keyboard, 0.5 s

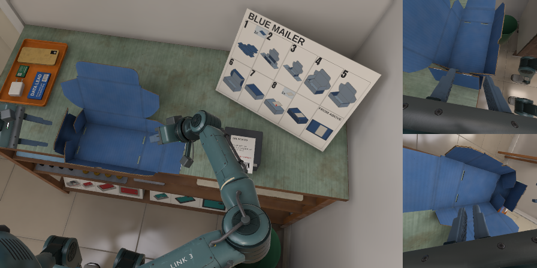R -123 867 364, -68 72 13, -71 -59 -39, 12. L -435 829 363, 60 79 14, -13 27 -96, 51. Base. Camera 984, 1 92 40, 100 -1 0

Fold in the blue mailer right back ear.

R> d18 f12 w14 k3 e5 j2 L> d15 f12 s25 i5 j2
